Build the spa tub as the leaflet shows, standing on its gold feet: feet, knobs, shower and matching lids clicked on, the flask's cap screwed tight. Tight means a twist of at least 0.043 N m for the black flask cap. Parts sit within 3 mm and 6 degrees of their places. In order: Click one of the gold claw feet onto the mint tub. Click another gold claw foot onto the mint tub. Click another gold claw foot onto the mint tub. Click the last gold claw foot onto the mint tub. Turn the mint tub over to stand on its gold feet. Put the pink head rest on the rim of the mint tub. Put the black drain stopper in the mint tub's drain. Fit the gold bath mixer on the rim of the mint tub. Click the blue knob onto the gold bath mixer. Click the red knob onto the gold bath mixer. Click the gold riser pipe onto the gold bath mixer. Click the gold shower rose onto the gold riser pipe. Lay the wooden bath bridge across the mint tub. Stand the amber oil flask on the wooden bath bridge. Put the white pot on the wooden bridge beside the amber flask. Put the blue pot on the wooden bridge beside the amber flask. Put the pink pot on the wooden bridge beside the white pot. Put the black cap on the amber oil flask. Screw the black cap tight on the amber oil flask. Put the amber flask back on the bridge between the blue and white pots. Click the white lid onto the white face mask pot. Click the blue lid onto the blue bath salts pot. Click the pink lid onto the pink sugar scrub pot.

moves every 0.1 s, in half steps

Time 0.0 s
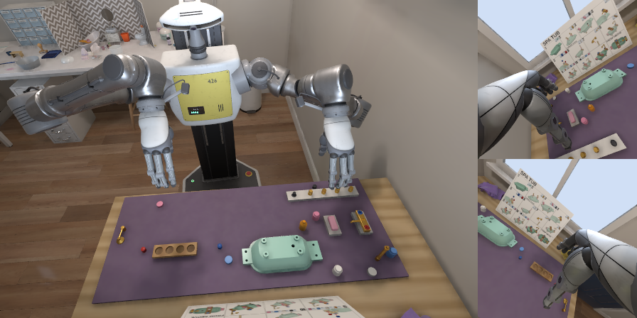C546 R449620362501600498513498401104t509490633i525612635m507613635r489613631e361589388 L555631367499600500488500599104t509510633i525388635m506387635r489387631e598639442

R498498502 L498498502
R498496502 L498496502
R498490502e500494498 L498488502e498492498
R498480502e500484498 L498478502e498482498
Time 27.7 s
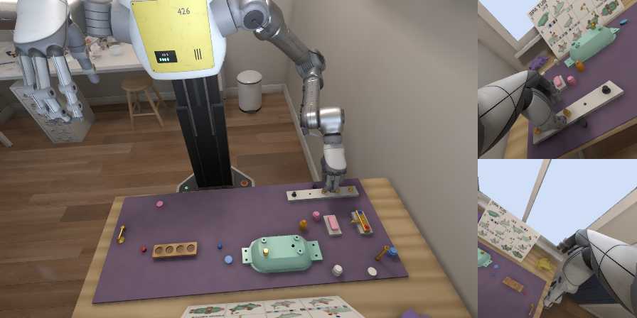C546 R431555345501600499507498400104t509490633i525612635m507613635r489613631e345523376 L569676387499600492494508600032t515474634i526425635m507425635r489456571e568621504

L498502502
hold
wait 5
L496498500
hold
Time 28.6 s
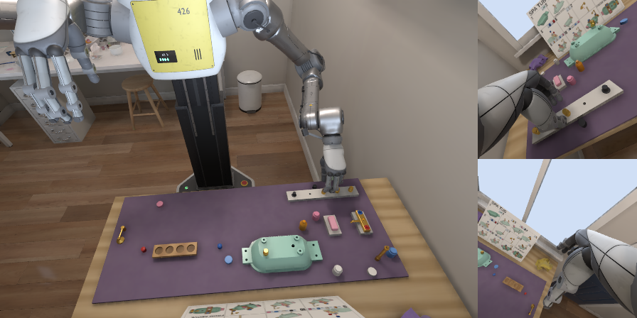C546 R431555345501600498507498400104t509490633i525612635m507613635r489613631e345523376 L569677387499600492494508599032t515474634i526425635m507425635r489456571e568622504

L498498502
hold
L498500502
L498510500
L496522498500502500500
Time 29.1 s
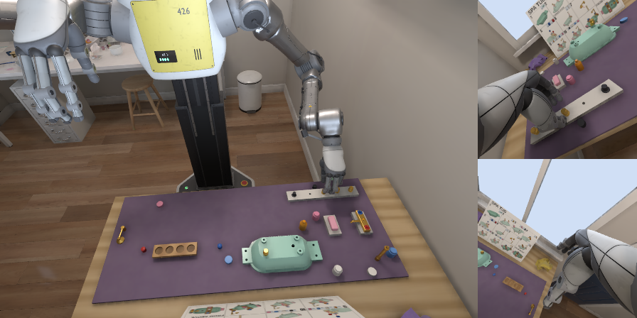C546 R431555345501600498507498400104t509490633i525612635m507613635r489613631e345523376 L568679387499600492494508600032t515474634i526425635m507425635r489456571e568622504

L496524496
L496522498
L496516500
L498510502
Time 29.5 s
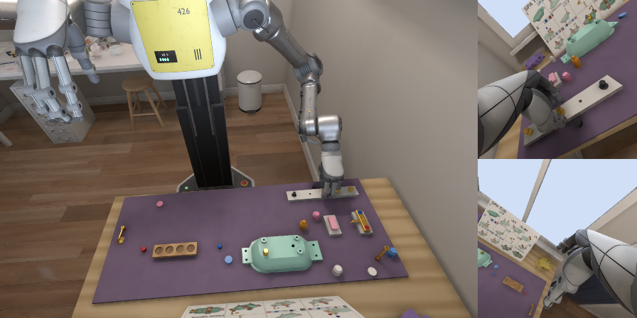C546 R431555345501600498507498400104t509490633i525612635m507613635r489613631e345523376 L568683386499600493494507600032t515474634i526425635m507425635r489456571e566624503

L500504502
hold
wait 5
Lt500497500i500503500m500504500
Lt501496500i500504500m500505500
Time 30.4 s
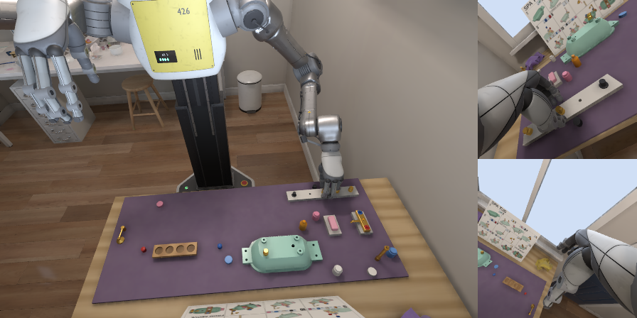C546 R431555345501600498507498400104t509490633i525612635m507613635r489613631e345523376 L568684386499600492494507600029t515472634i526427635m507427636r489456571e566625502

Li500504500m500505500
Lt501496500i500504500m500506500
Li500504500m500505500
Lt501497500i500504500m500506500
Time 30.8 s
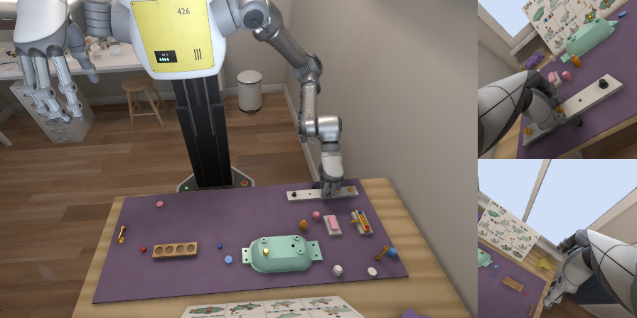C546 R431555345501600498507498400104t509490633i525612635m507613635r489613631e345523376 L568684386499600492494507600019t516468634i526432635m507434636r489456571e566625503

Lt501497500i500505500m500506499
Lt501497500i500505500m500506500
Lt501496500i500505500m500505500
Li500505500m500505500
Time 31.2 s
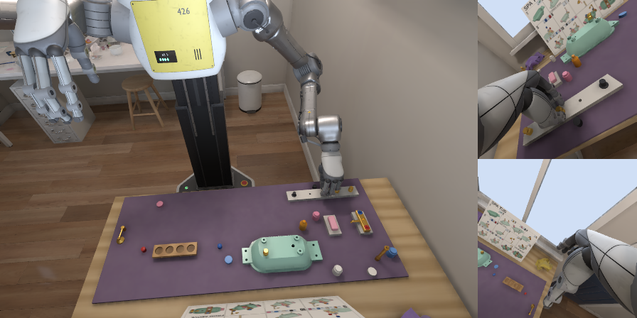C546 R431555345501600498507498400104t509490633i525612635m507613635r489613631e345523376 L568684386499600492494508600010t516465634i526438635m507440636r489456571e566624502

Lt500501500i500505500m500500499
Li500505500
Li500505500
Lt501495499i499501499m499504499
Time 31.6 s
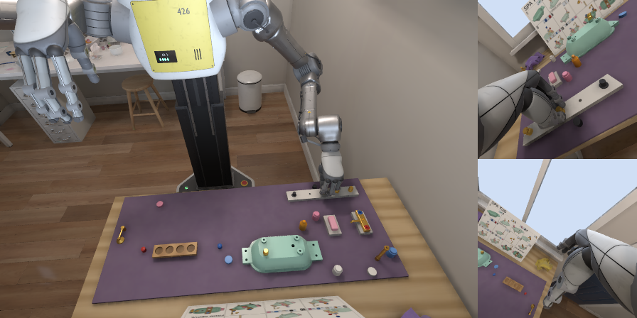C546 R431555345501600498507498400104t509490633i525612635m507613635r489613631e345523376 L568684386499600492494507600008t516466634i526443636m507440635r489456571e566624502

Lt501490498i499502498m499506498r500500497
Lt501493499i499500499m500505499
Lt500493498i500501499r500500497
Lt500493498i499502499m500506498r500500497
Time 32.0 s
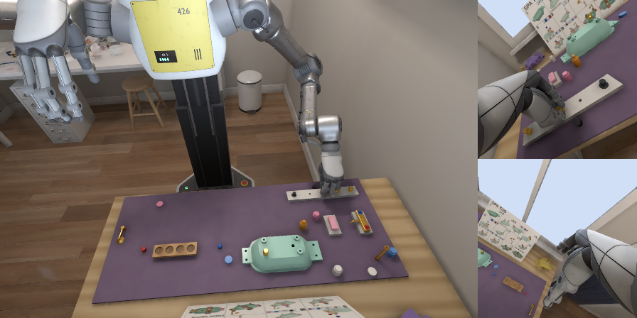C546 R431555345501600498507498400104t509490633i525612635m507613635r489613631e345523376 L568684386499600492494507600006t516463634i525443635m507440636r489456568e566624503

L498496502t500493498r500500497
L498490502t500494498r500500497
L498482502t500494498r500499497
L496472500500504498500t500494498r500499497
